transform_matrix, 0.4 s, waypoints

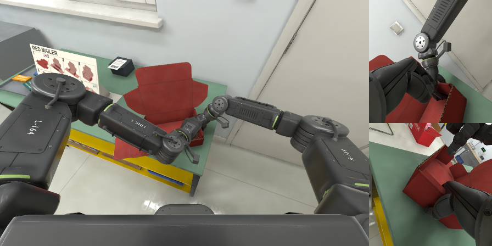R 491 -70 780, 6 -4 -100, -18 98 -6, 5, tips 12 31 104, 18 48 105, 3 49 104, -11 49 102, -23 49 92. L 428 -55 886, 37 -24 -90, -76 47 -44, 0, tips 18 -37 67, 15 -40 105, 6 -37 63, -8 -34 56, -19 -32 50. Base. Head 0 54. Camera 127 0 1364, 58 0 -81, 0 -100 0
right matrix: -0.982 -0.178 0.063 0.491 -0.181 0.982 -0.045 -0.070 -0.054 -0.055 -0.997 0.780; gripper: 0.005; thumb: 0.012 0.031 0.104; index: 0.018 0.048 0.105; middle: 0.003 0.049 0.104; ring: -0.011 0.049 0.102; little: -0.023 0.049 0.092
left matrix: -0.527 -0.763 0.374 0.428 -0.850 0.468 -0.241 -0.055 0.009 -0.445 -0.896 0.886; gripper: 0.000; thumb: 0.018 -0.037 0.067; index: 0.015 -0.040 0.105; middle: 0.006 -0.037 0.063; ring: -0.008 -0.034 0.056; little: -0.019 -0.032 0.050
base: 0.000 0.000 0.000
head: -0.001 0.949

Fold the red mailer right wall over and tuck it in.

right matrix: -0.982 -0.177 0.063 0.491 -0.180 0.983 -0.045 -0.071 -0.054 -0.055 -0.997 0.781; gripper: 0.000; thumb: 0.013 0.044 0.099; index: 0.017 0.041 0.102; middle: 0.004 0.043 0.102; ring: -0.011 0.048 0.101; little: -0.023 0.049 0.091
left matrix: -0.451 -0.792 0.412 0.433 -0.891 0.425 -0.157 -0.076 -0.050 -0.438 -0.898 0.864; thumb: 0.017 -0.037 0.067
head: -0.003 0.948
